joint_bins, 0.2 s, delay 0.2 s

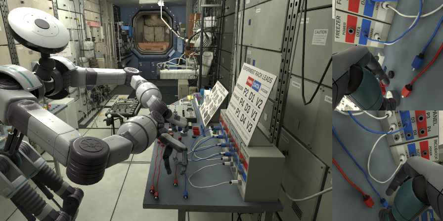R joints 99 33 -87 106 24 -109 55, 741 -160 69, -3 -64 -76, 100 -4 0, 19, tips 21 30 153, 23 85 155, 9 55 93. L joints 110 48 -100 109 28 -88 51, 766 291 69, 5 64 -77, -100 9 1, 19, tips 21 -31 153, 23 -85 155, 9 -55 93. Torso joints 424. Base. Camera 746 -1047 653, -5 95 -32, 100 5 -1

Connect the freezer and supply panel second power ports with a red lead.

126 128 127 126 126 130 129 41 128 128 128 128 128 128 128 128 128 125 127 128 126 126 128 130 41 128 128 128 128 128 128 128 128 128 128 128 128 128
